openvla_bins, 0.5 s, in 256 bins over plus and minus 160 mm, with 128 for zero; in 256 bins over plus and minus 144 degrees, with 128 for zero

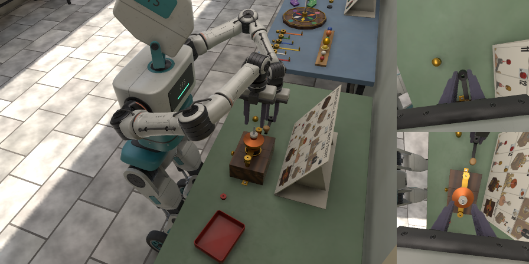R 211 -38 1215, 8 71 70, 92 22 -32, 47. L 332 -64 1475, 9 70 71, 92 22 -33, 24. Base. Camera 1093, -8 -70 -71

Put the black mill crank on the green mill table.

128 128 128 128 128 128 94 130 139 142 128 128 128 27 128 128 128
